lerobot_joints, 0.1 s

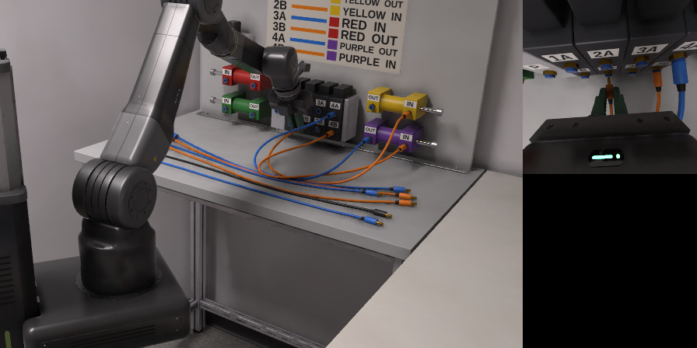R joints -40 45 66 -5 40 9, 644 387 63, 40 26 -88, 55 -83 0, 12. Torso joints 366. Base. Camera -150 -1106 565, 39 85 -36, 91 -41 4
{"j1.pos": -39.8, "j2.pos": 45.2, "j3.pos": 66.3, "j4.pos": -4.7, "j5.pos": 40.1, "j6.pos": 9.0, "grip.pos": 11, "t1.pos": 365.6, "forward.pos": 0.0, "left.pos": 0.0, "turn_left.pos": 0.0}

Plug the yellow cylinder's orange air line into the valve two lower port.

{"j1.pos": -39.8, "j2.pos": 45.8, "j3.pos": 65.1, "j4.pos": -4.7, "j5.pos": 40.7, "j6.pos": 8.9, "grip.pos": 0, "t1.pos": 365.6, "forward.pos": -0.1, "left.pos": 0.0, "turn_left.pos": 0.0}
